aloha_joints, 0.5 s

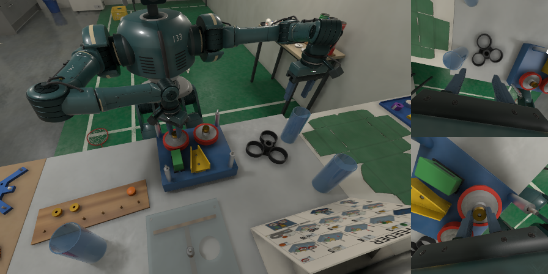R joints 95 20 -101 122 -92 80 -33, 309 -25 129, 0 0 -100, -72 -69 0, 29. L joints 105 73 -85 98 97 -109 22, 417 412 292, 0 0 -100, -7 -100 0, 60. Torso joints 356. Base. Camera 826 -76 693, -62 22 -76, 32 95 1
[1.834, 1.279, -1.478, 1.714, 1.702, -1.899, 0.389, 0.54, 1.651, 0.353, -1.765, 2.127, -1.598, 1.393, -0.569, 0.26, 0.356, 0.000, 0.000, 0.000]

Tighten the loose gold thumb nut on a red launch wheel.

[1.835, 1.277, -1.478, 1.712, 1.702, -1.901, 0.389, 0.54, 1.647, 0.348, -1.757, 2.119, -1.593, 1.400, 0.392, 0.00, 0.355, 0.000, 0.000, 0.000]
